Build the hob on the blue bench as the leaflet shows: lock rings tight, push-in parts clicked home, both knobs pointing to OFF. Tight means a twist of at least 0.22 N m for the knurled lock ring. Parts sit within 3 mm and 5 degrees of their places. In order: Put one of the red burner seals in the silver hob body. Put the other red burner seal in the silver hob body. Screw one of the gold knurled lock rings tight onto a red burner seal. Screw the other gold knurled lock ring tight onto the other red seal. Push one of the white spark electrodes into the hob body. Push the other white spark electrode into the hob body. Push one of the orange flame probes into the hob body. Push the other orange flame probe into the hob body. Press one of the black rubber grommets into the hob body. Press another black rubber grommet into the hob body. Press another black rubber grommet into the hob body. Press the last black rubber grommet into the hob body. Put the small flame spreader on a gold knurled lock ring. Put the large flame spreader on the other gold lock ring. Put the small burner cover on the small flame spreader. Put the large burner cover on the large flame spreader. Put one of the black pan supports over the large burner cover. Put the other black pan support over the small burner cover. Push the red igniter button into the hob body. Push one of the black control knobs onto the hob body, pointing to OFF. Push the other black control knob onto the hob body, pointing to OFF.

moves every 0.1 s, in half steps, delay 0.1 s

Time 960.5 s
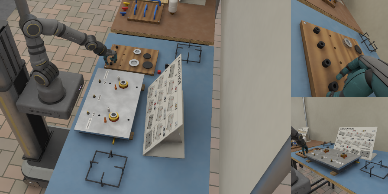C549 R457805575500600500591500542017t512519605i513560605m505537562e375714536

Ri500499500m499500500
Ri500501500m500500501
Rt500499500
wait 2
Rt500502500i500499500
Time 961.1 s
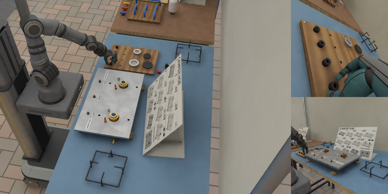C549 R457805575500600500591500542015t513520604i513559605m505537563e375714535

Rt500507499i500495499m500500498
Rt501511498i501491498m500500497
Rt500499500i499501500m500499500
Rt500498501i499499501m500500501
Rt500498501i500502501
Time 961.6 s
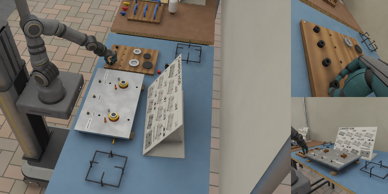C549 R457805575500600500591500542009t513524604i513556605m505536562e375714535

Rt501505499i501496499m500500499
Rt501511497i502491497m500500497
Rt501511497i501491497
Rm500500497
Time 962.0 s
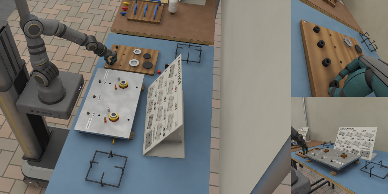C549 R457805575500600500591500542004t513527603i514552604m505536559e375714535

Ri500494499m500500497
hold
Rm500500497
Ri501493498
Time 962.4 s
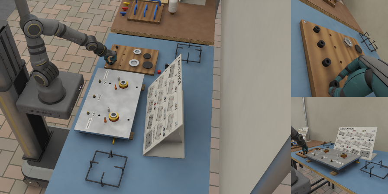C549 R457805575500600500591500542004t513527604i513551604m505536555e375714535

hold
Rt500509498i501492498m500500498
hold
hold
R501498498t501509497m500501499
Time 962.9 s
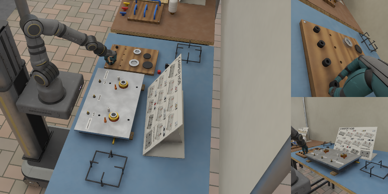C549 R457805575500600500591500542004t512527604i513551605m506536554e375714535

R501496498
R500492497
R500486497
R500482497
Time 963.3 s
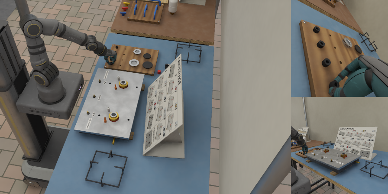C549 R457804575500600500591500542004t513528604i513551605m506537553e374714535

R501478498
R501484498
hold
hold
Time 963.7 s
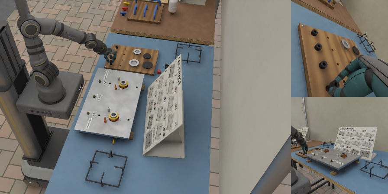C549 R457801575500600500591500542004t513528604i513551605m506537553e372715536

hold
R501486498
R501470496
R503446487500502500500
R504430470500506500500
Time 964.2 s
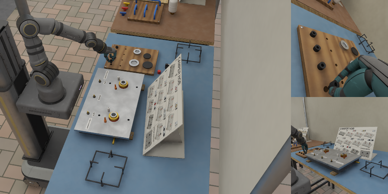C549 R457798575500600500591500542004t513528604i513551605m506537553e369715536

R509422445500510500500
R511422424502514501500
R515430409502516501500
R516438405499516502500
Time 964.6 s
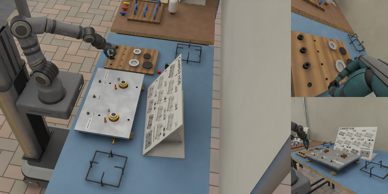C549 R458784565500600501593500536004t513528604i513551605m506537553e360717536

R522458397499518502500
R528476391499518502500e511498506
R531492386500520500500
R533500384498520499500
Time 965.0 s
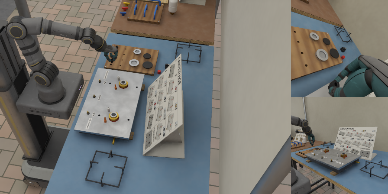C549 R462777546499600501597500526004t513528604i513551605m506537553e361717537

R534502386498520499500
R534500386499518502500
R533500387499518502500
R531502386500518500500
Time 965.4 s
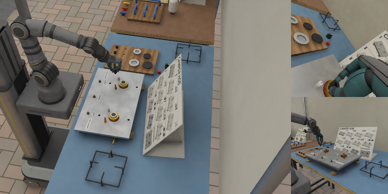C549 R468777525499600501599501514004t513528604i513551605m506537553e369715533

R534504386498520499500
R535504384498520499500
R534504383498520499500
R532502382500520500500
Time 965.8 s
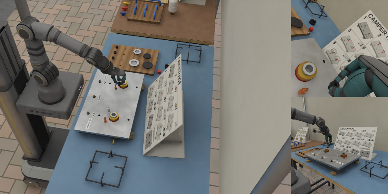C549 R474778505499600501600501502004t513528604i513551605m506537553e378713528

R533502384500520500500
R533504387498518499500
R533514390498516499500
R531524396498514499500
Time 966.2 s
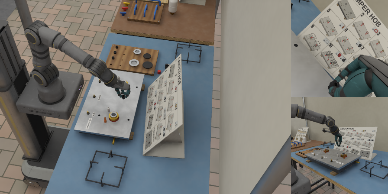C549 R480778483499600501599501490004t513528604i513551605m506537553e389714520

R528540412500512500500
R520552434498508499500
R513552462498506499500
R505542484
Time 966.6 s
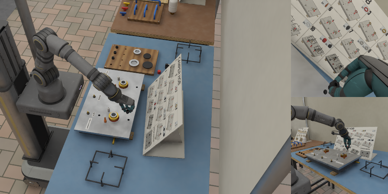C549 R484786468499600501599501483004t513528604i513551605m506537553e397717512

R501524498
Rt501507498i502491497
R502502501
hold
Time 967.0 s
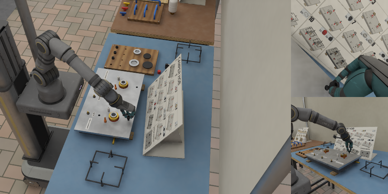C549 R485790467500600500598500482004t513528604i513551605m506537553e398718512

hold
R500500500
hold
hold
R500502500499500494500
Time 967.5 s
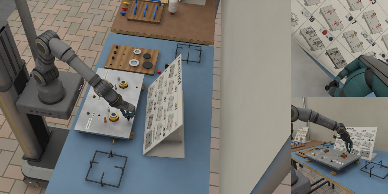C549 R485790468500600500598500482004t513528604i514551605m506537553e398718512

R499504502497500487500
R496508502499500486500
R496508499499500489500
hold
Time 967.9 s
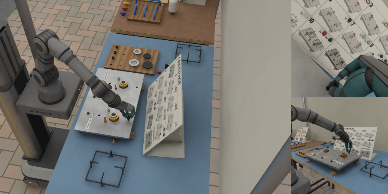C549 R485792468508600499598492482004t513528604i514551605m506537553e396717512

R500506500
R500504500
R500504500
R501504498
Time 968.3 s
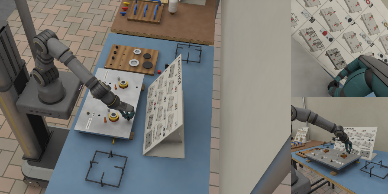C549 R484792468508600499598492482004t513528604i514551605m506537553e396717512

R501506498
R501506498
R501506498
R500506500
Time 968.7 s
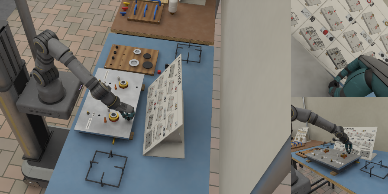C549 R485793468508600499598492483004t513528604i514551605m506537553e396717512

hold
R500502500
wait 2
R500502500t502509498i501491497
R500506500t502510497i501490496
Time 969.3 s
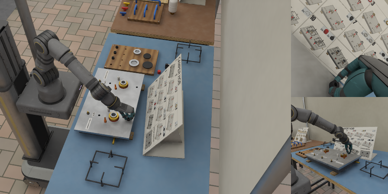C549 R485794468508600499598492483004t513527604i514551605m506537553e396717511

R500510500
R501512498t502510497
R501512498
hold
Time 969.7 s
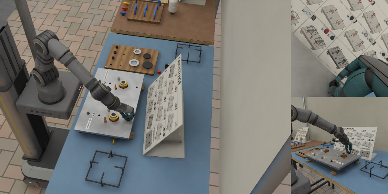C549 R484794468508600499598492482004t513528604i513551604m506537553e397717511

R503510500
R503508500
hold
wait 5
Rt500509498i501489497
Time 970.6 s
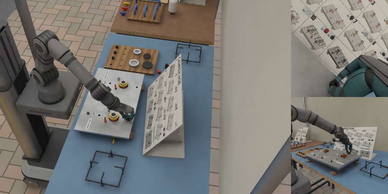C549 R484794468508600499598492482004t514528604i513551604m506537553e397717511

hold
hold
hold
hold
R501506498t500505499i501494498
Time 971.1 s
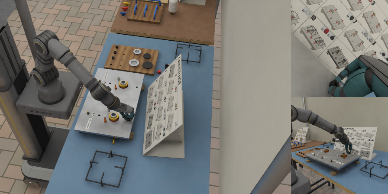C549 R484794468508600499598492482004t513528604i513551605m506537553e397717511

R501504498t500501500i500499500
R504500501501500506500t500499500i500501500
R506498499500500510500t500498500i500501500
R506496499500498513500t500497500i500502500
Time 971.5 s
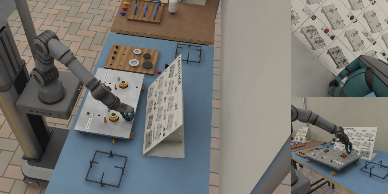C549 R485794468505600500598495483006t513526604i513553605m506537553e397718511

R504496498501500511500t500497500i500503500
Rt500497500
hold
Rt500498500i500502500m500499503
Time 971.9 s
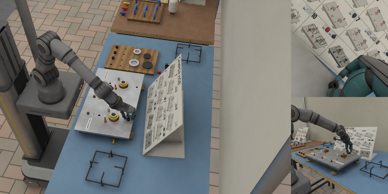C549 R485794468500600500598500483011t513523604i513556605m506537553e399718511

Rt500498500m500500505
Rm500500506
Ri500501500m500500505
Rm500500502
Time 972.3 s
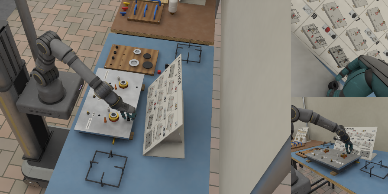C549 R485794468500600500598500483013t513521604i513558605m506537560e399718511

Rm500500504
Rt500504499i500496499m500500502
R500498500t500502500i500498500m500500502
Rt500504500i500496500
hold
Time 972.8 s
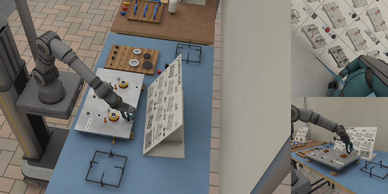C549 R485793468500600500598500483010t513524604i513556605m506537562e399718511

Rt500503500i500496500
Rt499503500i500496500
Ri500496500
Rt500499500i500499500
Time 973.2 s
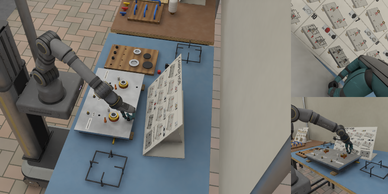C549 R485793468500600500598500483006t512526604i513552605m506537562e399718511

Rt501503499i501496499
Rt501508498i501493498m500500497
Rt501511497i501491497
hold
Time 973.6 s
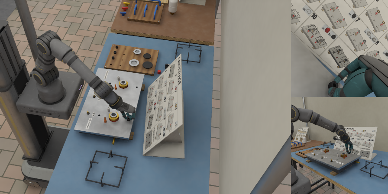C549 R485793468500600500598500483004t513527604i513551605m506537560e399718511

Rt501510497i502490497m500500497
hold
Rm500500497
Rm500500497
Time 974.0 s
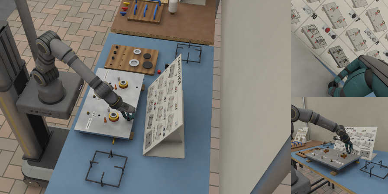C549 R485793468500600500598500483004t513527604i514551605m506537557e399718511

hold
hold
R502502501t501511497i501489496m500500498
R502506501
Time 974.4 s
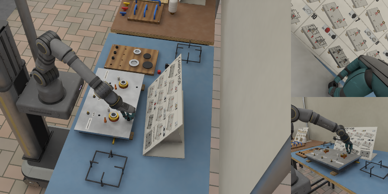C549 R485793468500600500598500483004t513527604i514551605m506537554e399718511

R500510500m500501498
R501512498
R501512498
hold
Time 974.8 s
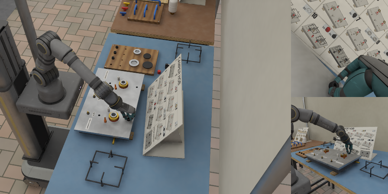C549 R485794468501600500598499482004t513527604i513550605m506538553e399718511

R500508500
hold
hold
hold
R500510500
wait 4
R500506500
R500502500t502511497i501491497
R500498500
R500496500
R500496500
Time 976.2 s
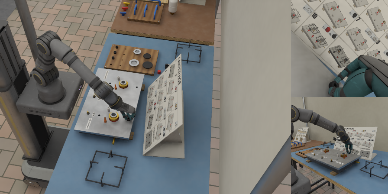C549 R485794468500600500598500483004t513527604i513550605m506538553e399718511

R501496498
R501496498
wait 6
R500496500
hold
hold
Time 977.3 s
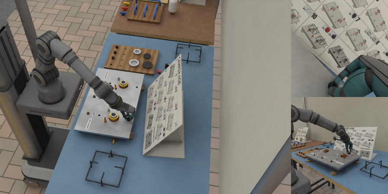C549 R485794468500600500598500483005t513527604i513550605m506538553e399718511

R502494501
R502492501
hold
R501492498
Ri501494498
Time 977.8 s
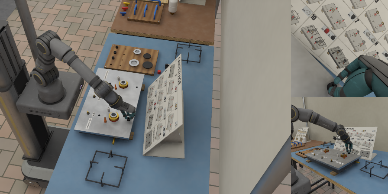C549 R485792468500600500598500483000t514531603i514546604m506538552e398718511

Rt500504499i501496499m500500501
Rt500506498i501495498
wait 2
Rt499505498i500496499
Rt499498500i500503501m500498503
Rt499491501i499510502m499499507
Rt499489501i499513501m499499508
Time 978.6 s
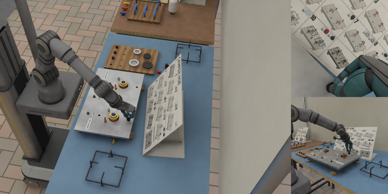C549 R485792468500600500598500483000t514531603i514547604m506537555e398718511

Rt499488501i499511501
Rt499494500i499505500m500500502
Rt500498500m500500501
hold
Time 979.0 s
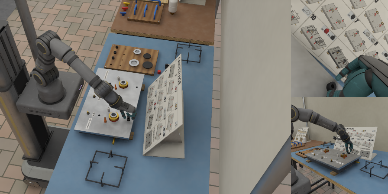C549 R485792468500600500598500483015t513520604i513558605m505536562e399718511

R500502500
R500506500
R500510500
R500512500
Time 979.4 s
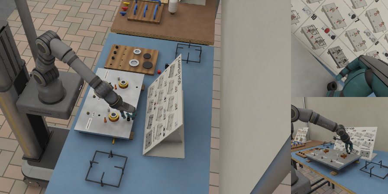C549 R485793468500600500598500483015t513520604i513558605m505536562e399718511

hold
R500504500
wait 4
R500504500
hold
hold
Rt500502500i500498500
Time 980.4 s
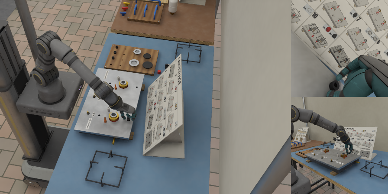C549 R485794468500600500598500483015t513520604i512559605m505536562e399718511

Rt500504500i501496500
Rt500509498i501491498m500500498
Rt501514496i502486496m500500497
Rt501512497
Rm500500497
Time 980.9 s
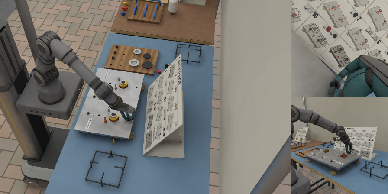C549 R485795468500600500598500483004t513527603i514551604m505536559e399718511

hold
R501500498t501508498i501492498m500500497
Rt501509498
Ri501491498m500500497
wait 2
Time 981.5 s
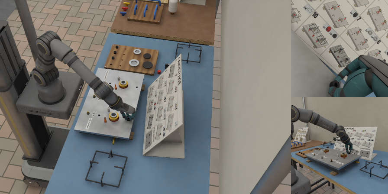C549 R485795468500600500598500483004t513527603i513551604m505536555e399718511

Rt501511497i502490497m500501498
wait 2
R500500500
R500498500
hold
R500496500
hold
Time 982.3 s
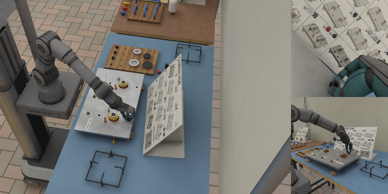C549 R485794468500600500598500483004t513528604i514551605m505537553e399718511

R501494498
hold
Rt501511497i501488496m500501500
R500496500
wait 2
R500498500t500509497i501491497
Rt500503499i500497499
Rt500499500i500501500
Rt500499500i500501500
Rt500498500i500502500
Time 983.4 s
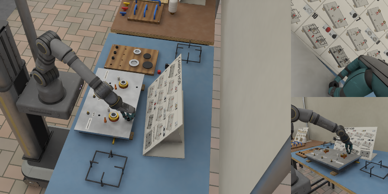C549 R485794468500600500598500483007t513526604i513552605m505538553e399718511

Rt500498500i500502500
Rt500494500i500505500m500500501
Ri500505500m500499504
R500498500m500500505
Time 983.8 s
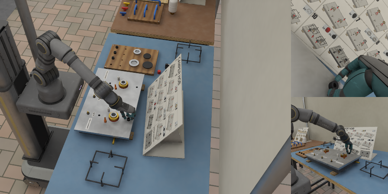C549 R485794468500600500598500483013t513521604i513557605m505538554e399718511

R500486500t500498500m500500505
R500466500i499501500m500500505
R499438504m500499504
R495422519500498503500m500500502
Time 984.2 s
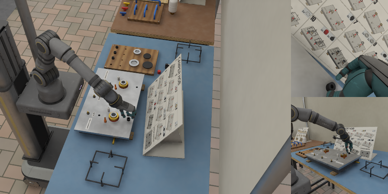C549 R485788468500600500598500483016t513520604i513559605m505537560e397717513

R485432550500492503500m500500501
R478456580502488501500m500500501
R473480605500484500500
R471490614500484500500
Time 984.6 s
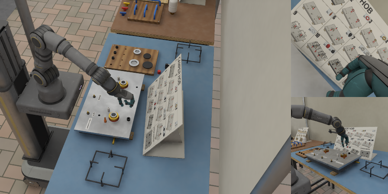C549 R481779481500600500599500489016t513519604i513559605m505537562e389714520

R471496618500482500500
R469500617502482501500
R467502616502482501500
R467502616502482501500
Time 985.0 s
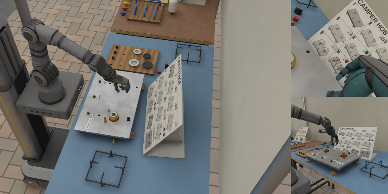C549 R475779503500600500600500500016t513519604i513559605m505537562e378713527

R469504617502482501500
R471504618502480501500
R469504617502480501500
R469500617502480501500
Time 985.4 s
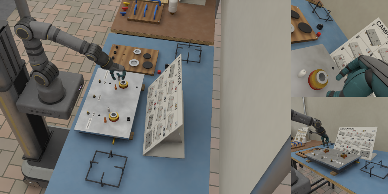C549 R470779524500600500599500512016t513519604i513559605m505537562e369715532

R468502618502482501500
R468502618502482501500
R467502616500482500500
R469502614500482500500i500501500
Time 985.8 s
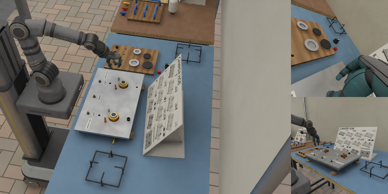C549 R464780546499600499597501523016t513519604i513559605m505537562e362716535

R474512611502482501500
R479524607502482501500t500499500e505500509
R487536608502484501500
R492544607503484500500t500498500i500501500
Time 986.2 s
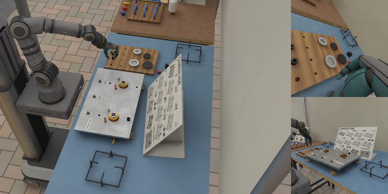C549 R459783567499600499594501534017t513519604i513560605m505537562e363717536

R495550607503486500500
R497558598501486498500t500499500
R500570572500490500500
R503580544
